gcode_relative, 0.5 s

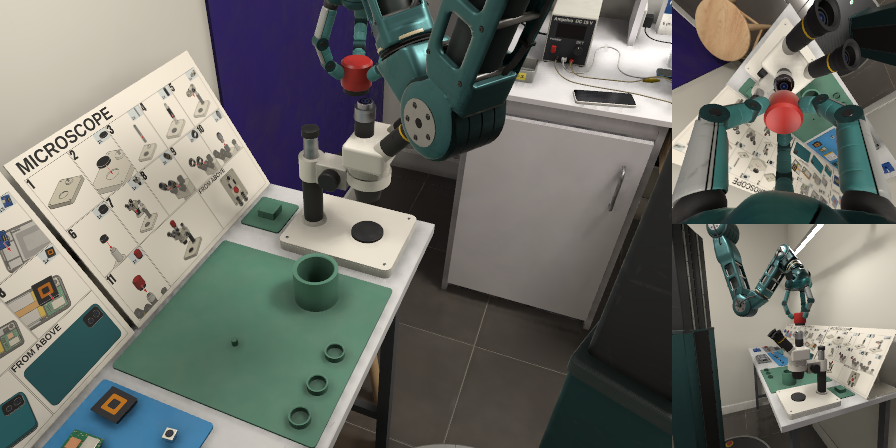R 392 -124 333, 1 1 -100, -60 80 0, 39, tips 0 -28 152, 24 14 152, -24 14 152. Base. Camera -138 462 677, 55 -55 -63, -72 -69 -1

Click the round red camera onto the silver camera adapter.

G91 G1 X-6.2 Y-12.0 Z-7.2 A0.0 B-0.5 C-0.7 S24.1
M100 (index) -1.0 0.0 0.0
M100 (middle) 0.0 1.0 0.0
